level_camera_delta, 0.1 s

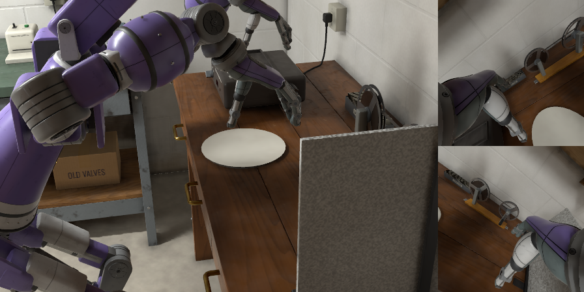R 63 464 1014, 0 100 0, 99 0 16, 96, tips 15 -12 123, 21 106 124, 4 106 125, -13 107 122. L 102 468 1471, 0 100 0, -99 0 -16, 96, tips 15 12 123, 21 -106 124, 4 -106 125, -13 -107 122. Camera 738, -2 46 89, 100 4 0

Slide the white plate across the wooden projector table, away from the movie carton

hold
